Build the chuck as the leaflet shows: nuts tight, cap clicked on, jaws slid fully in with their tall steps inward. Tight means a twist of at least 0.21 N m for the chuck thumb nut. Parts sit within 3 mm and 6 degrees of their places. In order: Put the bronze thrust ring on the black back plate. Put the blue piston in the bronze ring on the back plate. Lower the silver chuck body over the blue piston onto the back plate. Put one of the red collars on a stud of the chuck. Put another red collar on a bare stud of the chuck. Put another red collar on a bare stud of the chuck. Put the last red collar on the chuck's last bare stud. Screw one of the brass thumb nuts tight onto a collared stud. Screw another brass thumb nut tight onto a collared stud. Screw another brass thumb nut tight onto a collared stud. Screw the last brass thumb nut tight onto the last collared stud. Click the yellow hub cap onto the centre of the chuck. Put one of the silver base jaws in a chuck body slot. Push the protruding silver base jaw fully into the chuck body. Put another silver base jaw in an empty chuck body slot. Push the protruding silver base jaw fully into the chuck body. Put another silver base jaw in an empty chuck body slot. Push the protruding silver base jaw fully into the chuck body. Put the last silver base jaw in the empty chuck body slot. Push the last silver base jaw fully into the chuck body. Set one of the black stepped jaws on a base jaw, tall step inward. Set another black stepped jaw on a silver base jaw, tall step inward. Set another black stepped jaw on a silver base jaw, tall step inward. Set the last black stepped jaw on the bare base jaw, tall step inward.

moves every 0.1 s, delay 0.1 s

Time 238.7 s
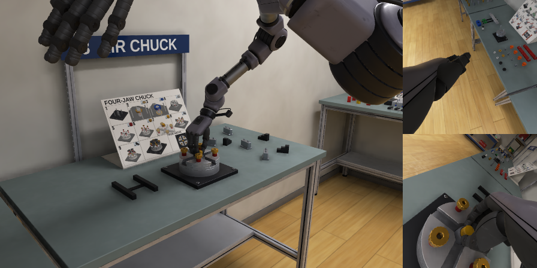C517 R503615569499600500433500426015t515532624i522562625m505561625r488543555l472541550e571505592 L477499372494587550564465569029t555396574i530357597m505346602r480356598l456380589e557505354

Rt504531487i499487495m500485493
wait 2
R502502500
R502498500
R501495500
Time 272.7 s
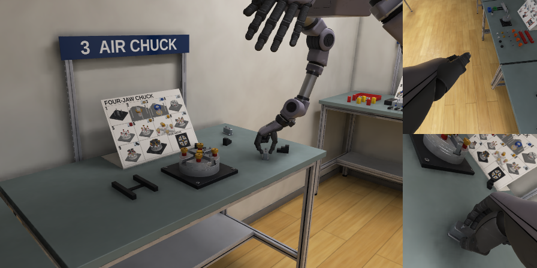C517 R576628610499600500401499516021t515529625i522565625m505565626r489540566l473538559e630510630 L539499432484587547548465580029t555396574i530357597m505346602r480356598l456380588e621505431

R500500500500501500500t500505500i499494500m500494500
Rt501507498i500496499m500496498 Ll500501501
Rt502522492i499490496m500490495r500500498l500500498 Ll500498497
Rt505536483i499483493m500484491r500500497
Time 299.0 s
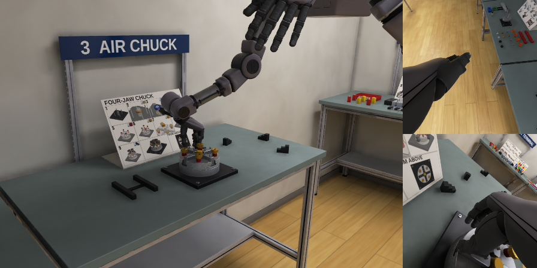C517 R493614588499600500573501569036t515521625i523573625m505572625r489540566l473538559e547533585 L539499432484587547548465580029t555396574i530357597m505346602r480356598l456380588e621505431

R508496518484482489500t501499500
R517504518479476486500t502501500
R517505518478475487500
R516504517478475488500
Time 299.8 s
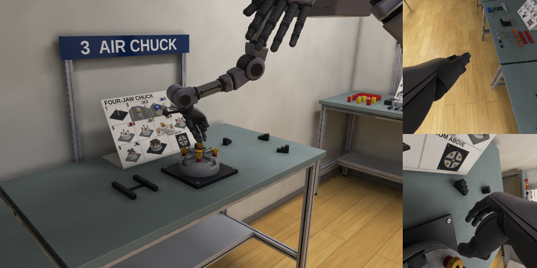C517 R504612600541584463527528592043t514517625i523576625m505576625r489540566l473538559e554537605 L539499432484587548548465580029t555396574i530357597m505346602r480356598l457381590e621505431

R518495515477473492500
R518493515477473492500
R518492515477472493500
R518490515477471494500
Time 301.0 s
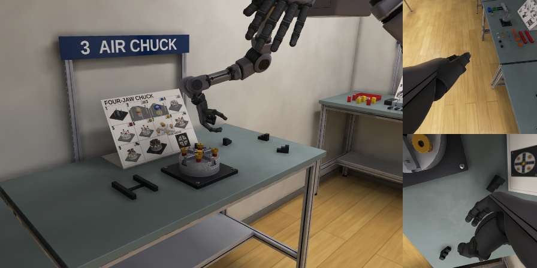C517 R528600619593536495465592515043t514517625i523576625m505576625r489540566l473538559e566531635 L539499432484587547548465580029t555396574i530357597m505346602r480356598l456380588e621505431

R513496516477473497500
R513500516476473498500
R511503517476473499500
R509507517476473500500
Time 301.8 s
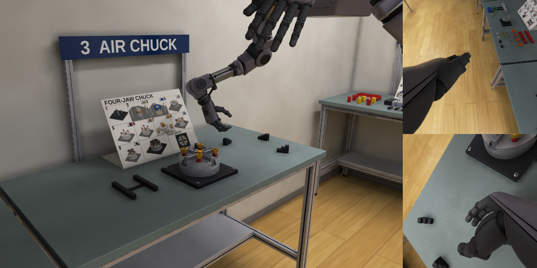C517 R536602635579546540491575434043t514517625i523576625m505576625r489540566l473538559e568526646 L539499432484587547548465580029t555396574i530357597m505346602r480356598l457381590e621505431

R505512518475474504500
R504513517476474505500
R503513516475473506500
R503513515475474506500
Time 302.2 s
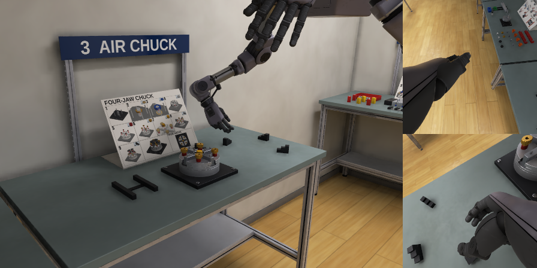C517 R537608642560565547517548414043t515517625i523576625m505576625r489540566l473538559e569524649 L539499432484587547548465580029t555396574i530357597m505346602r480356598l456380588e621505431

R503512515476475507500
R501513515476475508500
R501512514477475509500
R500511512477475510500
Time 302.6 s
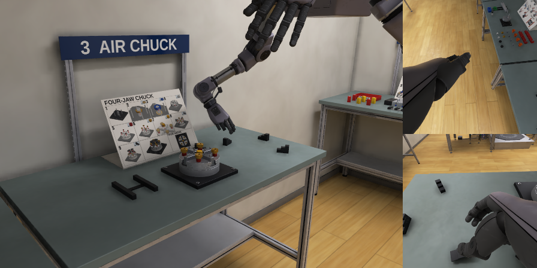C517 R537614648536585538546520413043t515517625i523576625m505576625r489540566l473538559e569521652 L539499432484587547548465580029t555396574i530357597m505346602r480356598l456380588e621505431

R500511512477475511500
R499510512478475511500
R499509510480477511500
R499507509483480510500
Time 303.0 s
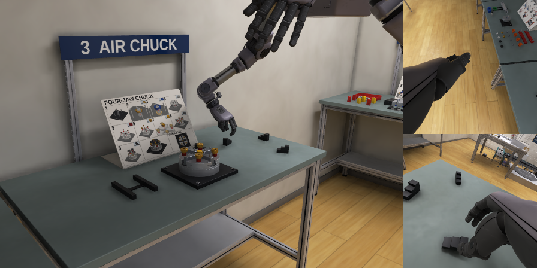C517 R536619652513598517572503431043t515517625i523576625m505576625r489540566l473538559e569519655 L539499432484587547548465580029t555396574i530357597m505346602r480356598l456380588e621505431

R499505507487485508500
R499502503493492505500
hold
hold
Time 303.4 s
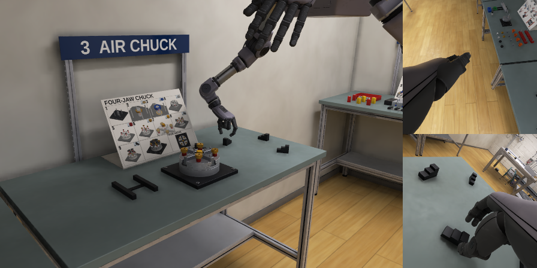C517 R535622654500600500586500448043t515517625i523576625m505576625r489540566l473538559e569517658 L539499432484587547548465580029t555396574i530357597m505346602r480356598l456380588e621505431

R499509500t500503500i500498500m500498500 Ll500501501
R500518499t500506500i500495500m500495500 Ll500498497
R500522498m500495500
R500519499501500499500t500505500i500495500m500495500
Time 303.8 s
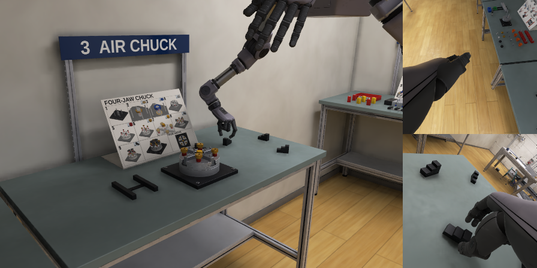C517 R535625654500600499585500448039t515520625i523573625m505574625r489540566l473538559e567520654 L539499432484587547548465580029t555396574i530357597m505346602r480356598l457381590e621505431

R500512500t500505500i500495500m500495500
Rt500505500i500495500m500495500
Rt500505500i499495500m500495500
Rt500505500i499495500m500495500
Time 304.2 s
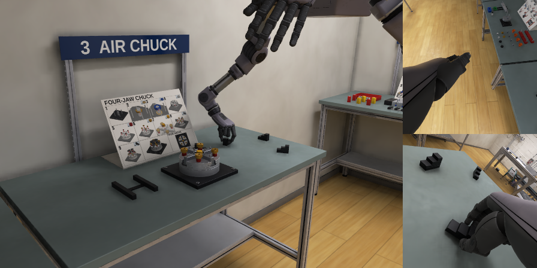C517 R536630654501600500585500448024t515527625i522566625m505566625r489540566l473538559e564524648 L539499432484587547548465580029t555396574i530357597m505346602r480356598l456380588e621505431

Rt500505500i499495500m500495500
Rt500501500i500499500m500499500
Rt502516495i499492497m500493497r500500499l500500499
Rt504530487i499485494m500487493r500500497l500500497
Rt505539480i498480492m500481490
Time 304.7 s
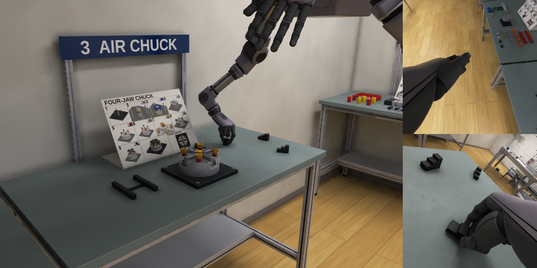C517 R536630654501600500585500448018t515530625i522563626m505563626r489540566l473538559e564524648 L539499432484587547548465580029t555396574i530357597m505346602r480356598l456380588e621505431

Rr500500497l500500498
R499498499i498479492m500481491r500500497l500500498
R497488493500501500500t506537482l500500498
R494477484500502500500r500500497l500500498
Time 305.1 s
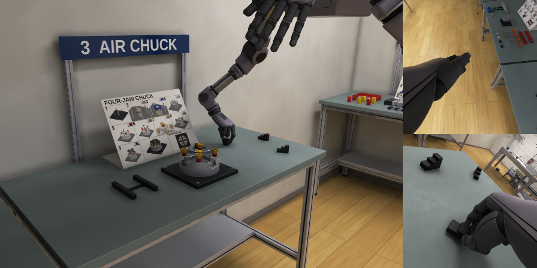C517 R535630654501600500585500448016t514532624i522563625m505563625r489540562l473538556e564524648 L539499432484587547548465580029t555396574i530357597m505346602r480356598l456380588e621505431

R489472468500503500500
R484474453500504500500r500501497l500501498
R481475442499505500500
R480476440499506500500 Ll500501501
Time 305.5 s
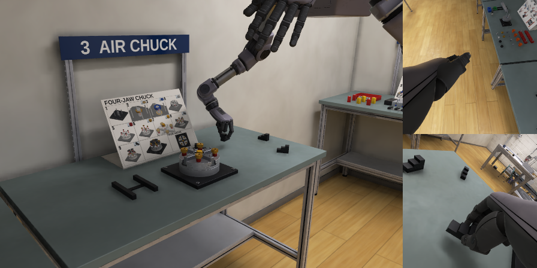C517 R531621642500600501583500445016t514532624i522563625m505563625r488541558l473538554e569521653 L539499432484587547548465580029t555396574i530357597m505346602r480356598l456380588e621505431

R480477440499506500500r500501499l500501498 Ll500498497
R480478440500506500500
R480478440500506500500
R479477439499506500500
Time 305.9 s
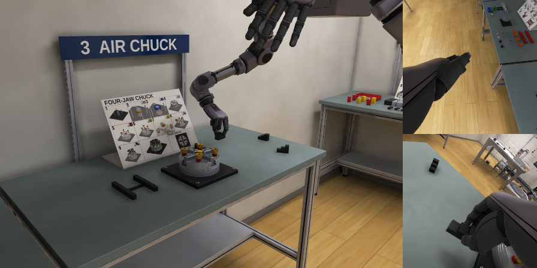C517 R523611617500600501578500438016t514532624i522563625m505563625r488542557l472539551e570526646 L539499432484587547548465580029t555396574i530357597m505346602r480356598l456381589e621505431

R479477440499506500500
R479478439500506500500
R480484441500506500500i498478491r500501499l500501500
R482492445500505500500
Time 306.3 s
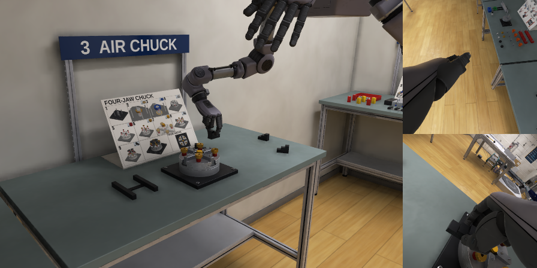C517 R515602592500600500573500432016t514532624i522563625m505563625r488542557l472539551e568533630 L539499432484587547548465580029t555396574i530357597m505346602r480356598l456380588e621505431

R487507462500504500500
R494518479
R498516494
hold
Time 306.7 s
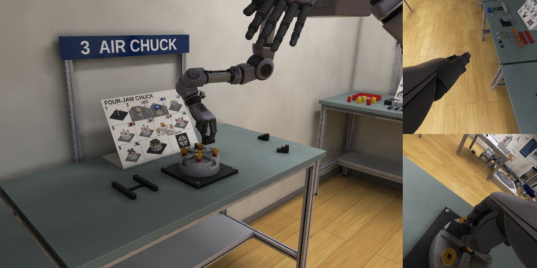C517 R510604576500600501569500427016t514532624i522563625m505563625r488543556l472540551e564537612 L539499432484587547548465580029t555396574i530357597m505346602r480356598l456380588e621505431

hold
hold
R499503500500501498500
R497506501500501496500
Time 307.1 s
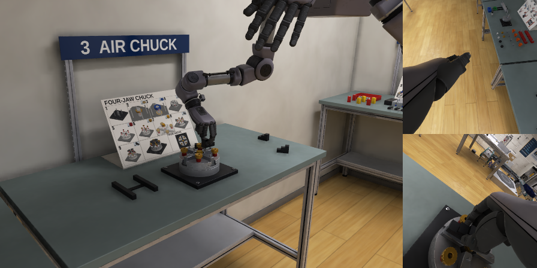C517 R510605575500600500569500427016t514532624i522563625m505563625r488543556l472540551e564538611 L539499432484587547548465580029t555396574i530357597m505346602r480356598l456380588e621505431

R497508501500501496500
R499508500
R501506500
hold
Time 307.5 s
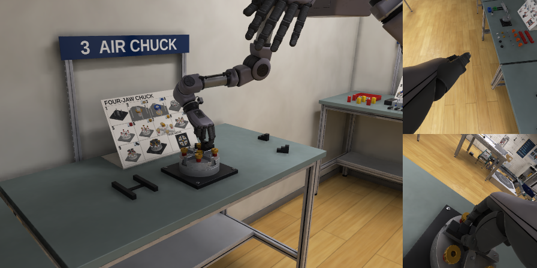C517 R509609575505600500568497427016t514532624i522563625m505563625r488543556l472540551e561537610 L539499432484587547548465580029t555396574i530357597m505346602r480356598l456380588e621505431

hold
Rt503520493i499489496m500490496 Ll500501501
R500500500t501500500i500499500m500499500 Ll500498497
Rt500499500i500501500m500501500
hold
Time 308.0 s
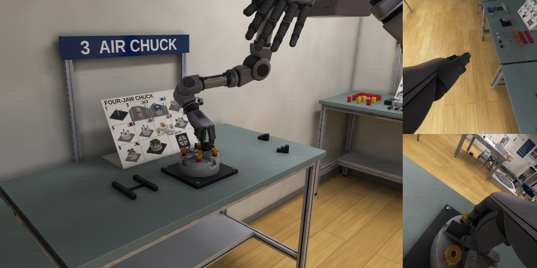C517 R509609575505600500568497427018t515530624i522564626m505564625r488543556l472540551e561537610 L539499432484587547548465580029t555396574i530357597m505346602r480356598l456381589e621505431

Rt500500499i500501500m500501500
hold
Rt500496500i500505500m500505500
Rt500491500i501508499m500509499r500498505l500499504
Rt501489501i501510500m500511500r500497506l501497505
Rr500498508l501498506
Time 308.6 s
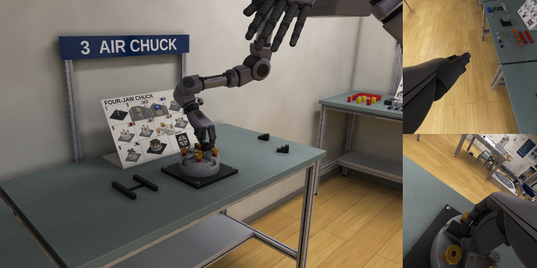C517 R509609575505600501568497427033t514524624i523571625m505572625r488541558l472539553e561537610 L539499432484587547548465580029t555396574i530357597m505346602r480356598l456380588e621505431

Rt501494500m500502500l500499504
Rt500494500r500500504l500500503
Rt500493501l500500502
Rt500492501i500503500
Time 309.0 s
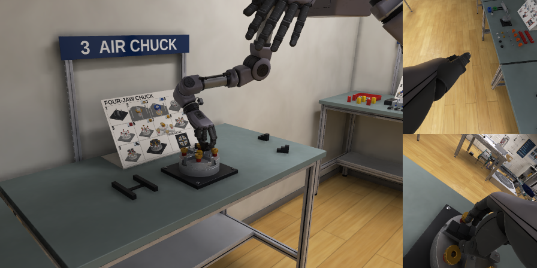C517 R509609575505600500568497427038t515522624i523574625m505576625r489540565l473538558e561537610 L539499432484587547548465580029t555396574i530357597m505346602r480356598l456380588e621505431

Rt500491501
R500500501i500504500
R499493501t501490501
R499480501t501489501
R498477510501503501500t500494500i500499500
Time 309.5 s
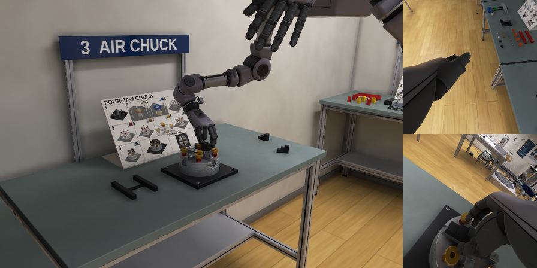C517 R509607575505600501568497427047t515515625i523577625m505576625r489540566l473538559e561537610 L539499432484587547548465580029t555396574i530357597m505346602r480356598l456380588e621505431

R498487525502509501500t500503500 Ll500501501
R496501541504515502500t499506500 Ll500498497
R494513550505519503500t500505500
R493520553506521503500
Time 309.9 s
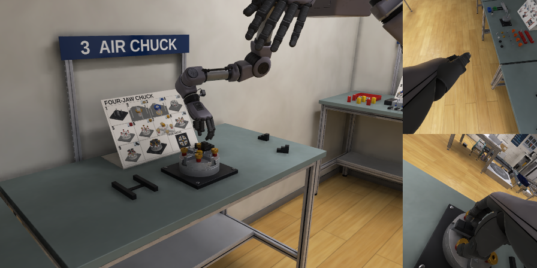C517 R507604590502600505553503415044t515517625i523576625m505576625r489540566l473538559e564534627 L539499432484587548548465580029t555396574i530357597m505346602r480356598l456381589e621505431

R493522553506521503500
R493523553506520504500
R493523553506520504500
R493522552506519504500
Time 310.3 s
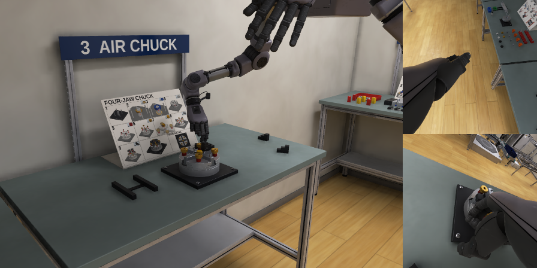C517 R504612609501599513530512405044t515517625i523576625m505576625r489540566l473538559e564529639 L539499432484587548548465580029t555396574i530357597m505346602r480356598l456380588e621505431

R493520548505518504500
R495517539504515504500
R496513530504512503500
R498507518502507502500
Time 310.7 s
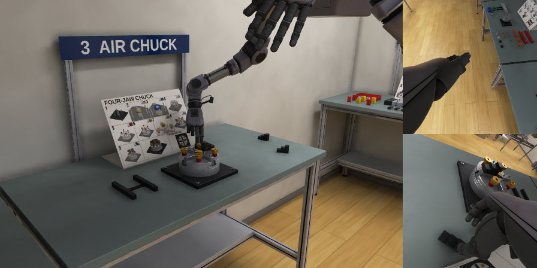C517 R501620627500598519505519402044t515517625i523576625m505576625r489540566l473538559e564524648 L539499432484587548548465580029t555396574i530357597m505346602r480356598l456380588e621505431

R499503508501503501500
hold
hold
hold
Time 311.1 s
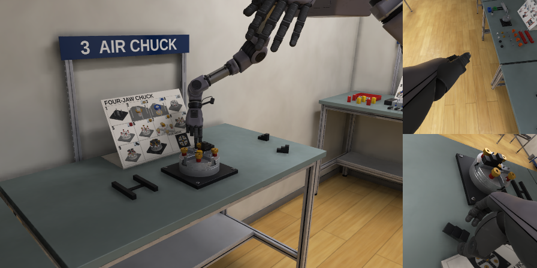C517 R501621631500598520501520402044t515517625i523576625m505576625r489540566l473538559e564523649 L539499432484587547548465580029t555396574i530357597m505346602r480356598l456380588e621505431

hold
R500510501t500502500i500498500m500499500
R501519502500501500500t500505500i500495500m500495500
R501523500t500505500i500495500
R501520500t500505500i500495500m500495500
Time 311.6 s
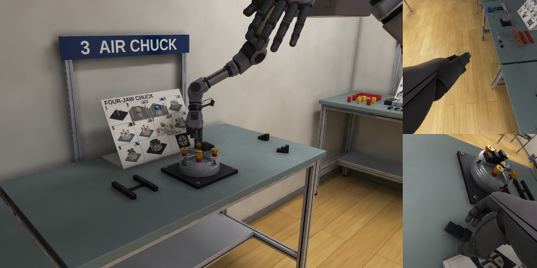C517 R501625631500598520500520402040t515519625i523574625m505574625r489540566l473538559e562525646 L539499432484587547548465580029t555396574i530357597m505346602r480356598l456380588e621505431

R499512500501500500500t500505500i500495500m500495500 Ll500501501
R499504500t500505500i500495500m500495500 Ll500498497
Rt500505500i499495500m500495500
Rt500505500i499495500m500495500
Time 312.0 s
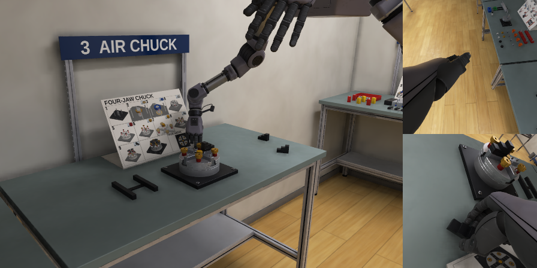C517 R501630631500598521500521402027t515525625i522567625m505567625r489540566l473538559e560527642 L539499432484587547548465580029t555396574i530357597m505346602r480356598l457381590e621505431

Rt500505500i499495500m500495500
Rt500503500i500499500m500499500
Rt501515495i499493497m500494497r500500499l500500499
Rt503530488i499485495m500487494r500500497l500500497
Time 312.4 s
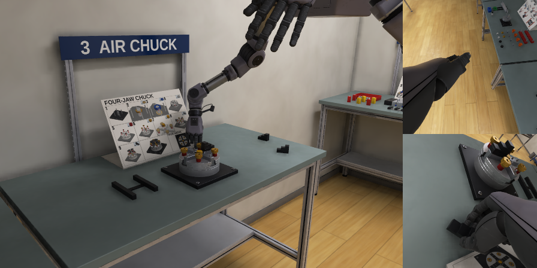C517 R501630631500598521500521402020t515528625i522564626m505564626r489540566l473538559e560527642 L539499432484587547548465580029t555396574i530357597m505346602r480356598l456380588e621505431

Rt505539481i498479492m500481491
Rt505537482r500500497l500500498
R500498500i498478491m500480490r500500497l500500498
R500487500l500500498
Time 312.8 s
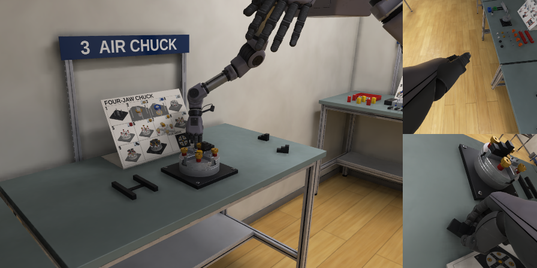C517 R501630631500598521500521402016t515532624i522564625m505563625r489540563l473538556e560527642 L539499432484587547548465580029t555396574i530357597m505346602r480356598l456380588e621505431

R500476501r500500497l500500498
R500469501
R500471500r500501497l500501498
R500481499
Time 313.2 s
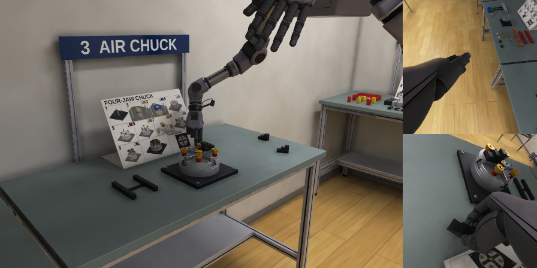C517 R501622631500598521500521402016t515532624i522564625m505563625r489540559l473538554e564524648 L539499432484587548548465580029t555396574i530357597m505346602r480356598l456380588e621505431

hold
Rr500501499l500501498
R499500500
B500501500
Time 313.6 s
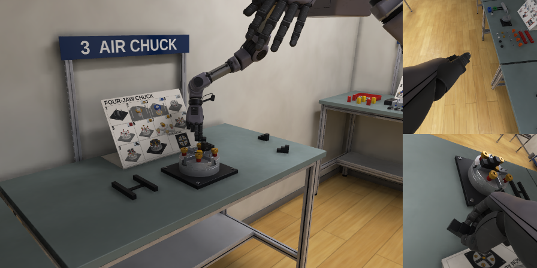C517 R501618631500598521500521402016t515532624i522564625m505563625r488541557l473539552e565521652 L539499432484587547548465580029t555396574i530357597m505346602r480356598l456380588e621505431

Rr500501499l500501500 Ll500501501 B498508500
Ll500498497 B493522500
B488537500
B484549500
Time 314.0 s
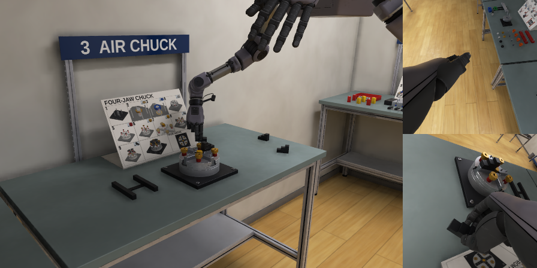C517 R503618629500598521500521402016t515532624i522564625m505563625r488543556l472540551e567521649 L541499430484586548548465580029t555396574i530357597m505346602r480356598l457381590e623505428

B483556499
B482556499
B484552499
B486543500
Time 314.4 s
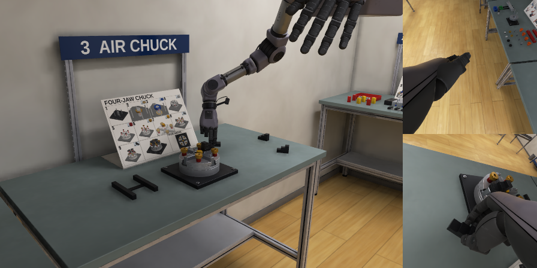C517 R521618610500598521499521402016t515532624i522564625m505563625r488543556l472540551e587521629 L559499411484587547548465580029t555396574i530357597m505346602r480356598l456380588e642505408

B491530500
B495513500
hold
hold
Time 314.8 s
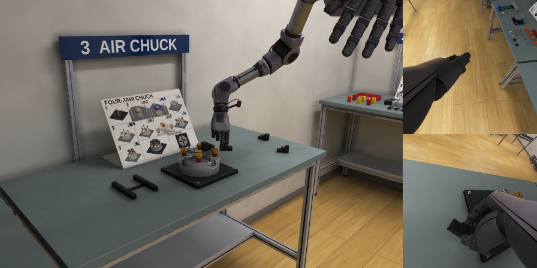C517 R529618601500598521499521402016t515532624i522564625m505563625r488543556l472540551e593521622 L567499402484587547548465580029t555396574i530357597m505346602r480356598l456380588e648505401

hold
hold
hold
R498490495500503500500
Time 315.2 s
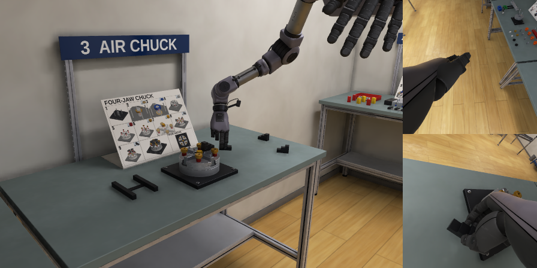C517 R528618602500598521499521402016t515532624i522564625m505563625r488543556l472540551e592521623 L566499403484587547548465580029t555396574i530357597m505346602r480356598l456380588e648505402

R494480489500506500500
R488473479500512500500
R484471470500518500500
R480470461500523500500
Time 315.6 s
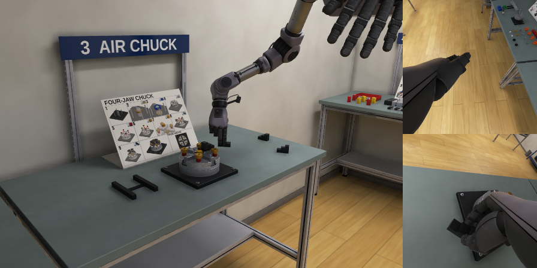C517 R526611598502598521491521403016t515532624i522564625m505563625r488543556l472540551e593520625 L566499403484587548548465580029t555396574i530357597m505346602r480356598l456380588e648505402

R478470457500525500500 Ll500501501
R476470454499526500500 Ll500498497
R476471454499527500500
R476476456500526500500
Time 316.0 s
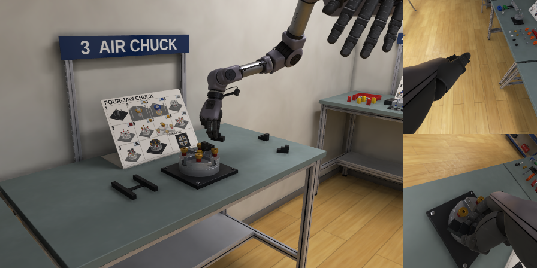C517 R518599581509598519458521412016t515532624i522564625m505563625r488543556l472540551e595525618 L566499403484587547548465580029t555396574i530357597m505346602r480356598l457381590e648505402

R478485458500524500500
R484505467500518500500
R491525481500511500500
R498533494
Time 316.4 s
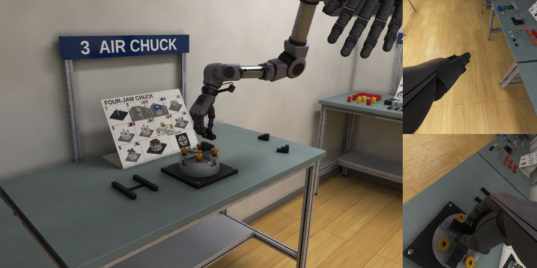C517 R509594564515598514432521430016t515533624i522564625m505563625r488543556l472540551e594534600 L566499403484587547548465580029t555396574i530357597m505346602r480356598l456380588e648505402

R500528499
R500517500
hold
hold
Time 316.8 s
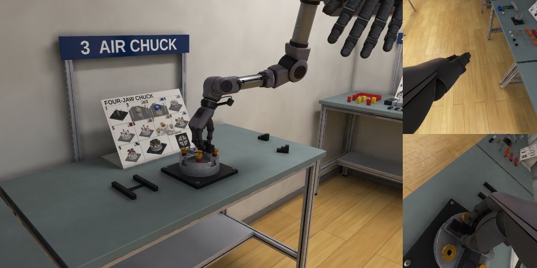C517 R509605562516598514429521433016t515532624i522564625m505563625r488543556l472540551e593536593 L566499403484587547548465580029t555396574i530357597m505346602r480356598l456380588e648505402

hold
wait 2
R499500501
hold
hold
